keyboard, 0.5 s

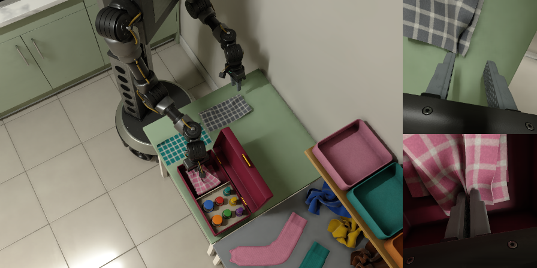R 37 1725 586, 3 100 -4, -86 0 -51, 3. L 232 1691 1009, 16 95 -26, -50 31 81, 36. Base. Camera 1753, 3 91 40, 100 -3 0

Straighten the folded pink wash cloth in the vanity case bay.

R> d1 r10 x3
